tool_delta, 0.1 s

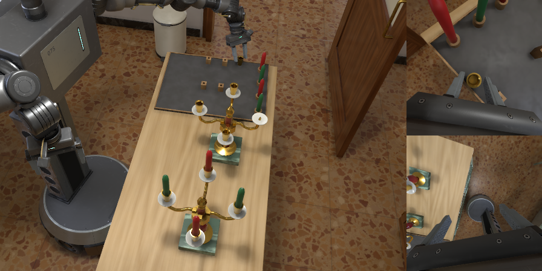R -362 960 629, 0 100 0, -94 0 -34, 110. L 230 1328 1507, 20 91 -37, -89 0 -46, 44. Base. Camera 2200, 3 79 61, 100 -4 0

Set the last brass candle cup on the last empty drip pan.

R500501500500500500500 L497500507500500500500 B500500500
